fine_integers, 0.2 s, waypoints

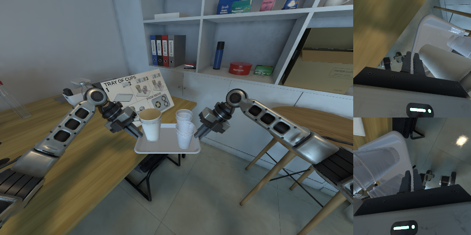R 495 -93 120, 0 55 -84, 0 -84 -55, 8. L 495 162 122, 0 -54 -84, 0 -84 54, 8. Base. Head 0 35. Camera 128 0 471, 82 0 -57, 0 -100 0
49465,-9315,11969,-25638,-19,-51,805,49496,16213,12218,25657,58,-9,819,0,0,0,-10,6106

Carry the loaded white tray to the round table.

49478,-9412,11968,-25680,-17,-49,592,49529,16330,12220,25680,83,-2,694,-215,0,-391,6,6107
